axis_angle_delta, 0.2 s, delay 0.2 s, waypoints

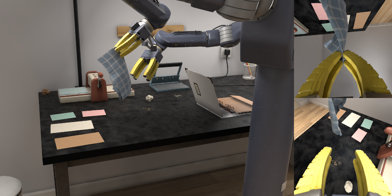R 619 93 915, -12 74 -67, 99 9 -8, 65. L 568 264 1055, 28 73 -62, -93 36 0, 1. Camera -436 1034 1256, 70 -65 -30, -68 -73 0

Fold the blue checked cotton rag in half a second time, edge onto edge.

right position: -1.0 2.9 1.9; rotation: 0.88 -0.02 0.48 17.5; gripper: 6.9
left position: 0.0 0.0 0.0; rotation: -0.49 0.66 -0.57 0.1; gripper: 0.0
